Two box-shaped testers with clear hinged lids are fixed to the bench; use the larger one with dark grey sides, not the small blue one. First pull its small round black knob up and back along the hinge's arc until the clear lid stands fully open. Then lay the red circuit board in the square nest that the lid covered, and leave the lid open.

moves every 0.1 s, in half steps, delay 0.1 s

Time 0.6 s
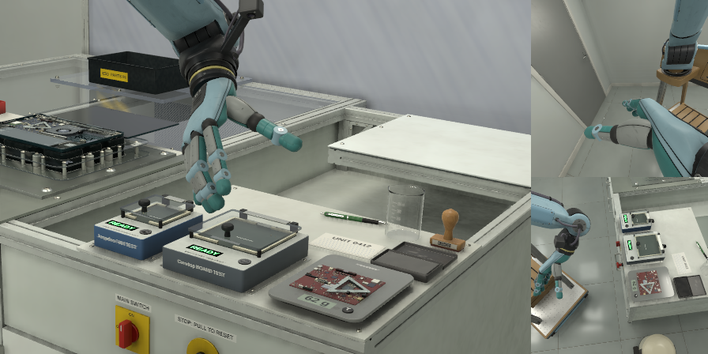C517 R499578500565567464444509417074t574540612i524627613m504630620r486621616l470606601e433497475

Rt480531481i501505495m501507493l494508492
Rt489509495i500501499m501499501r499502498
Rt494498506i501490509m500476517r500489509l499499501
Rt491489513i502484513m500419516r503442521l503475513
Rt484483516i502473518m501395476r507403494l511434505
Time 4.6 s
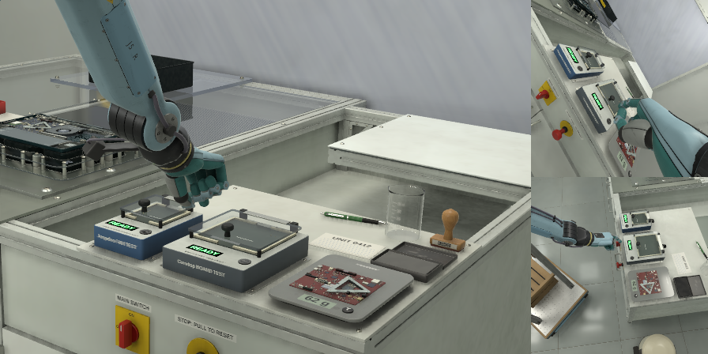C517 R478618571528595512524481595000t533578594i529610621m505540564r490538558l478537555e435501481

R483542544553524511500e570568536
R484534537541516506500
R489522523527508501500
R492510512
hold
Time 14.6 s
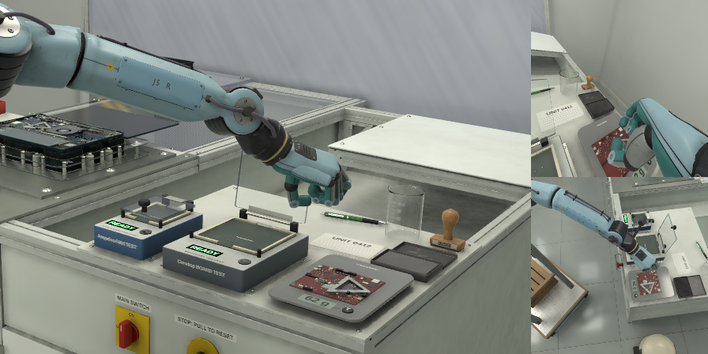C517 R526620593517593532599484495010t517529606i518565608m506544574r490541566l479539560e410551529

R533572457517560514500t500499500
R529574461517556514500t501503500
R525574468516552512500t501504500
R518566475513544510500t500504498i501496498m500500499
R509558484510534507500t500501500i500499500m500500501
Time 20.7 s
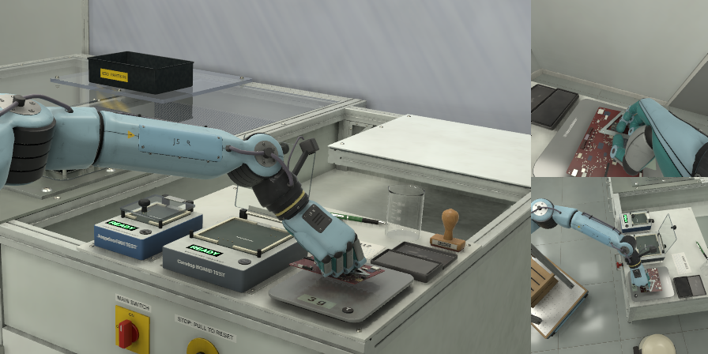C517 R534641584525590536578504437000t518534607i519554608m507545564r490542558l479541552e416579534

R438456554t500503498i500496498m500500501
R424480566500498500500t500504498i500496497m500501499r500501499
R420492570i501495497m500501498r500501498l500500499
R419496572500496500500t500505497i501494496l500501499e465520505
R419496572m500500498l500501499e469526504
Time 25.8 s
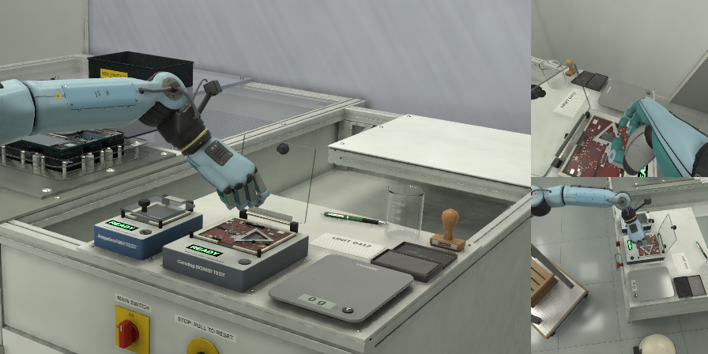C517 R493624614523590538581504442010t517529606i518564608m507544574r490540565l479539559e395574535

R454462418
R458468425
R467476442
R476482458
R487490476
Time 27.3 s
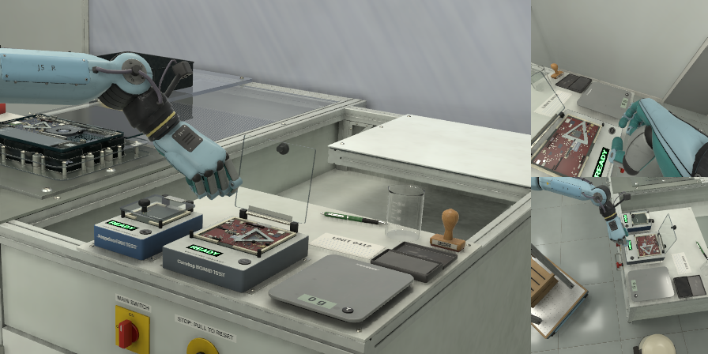C517 R482615595523590538581504442009t517530606i518564608m507544574r490540566l479539559e372561530

done
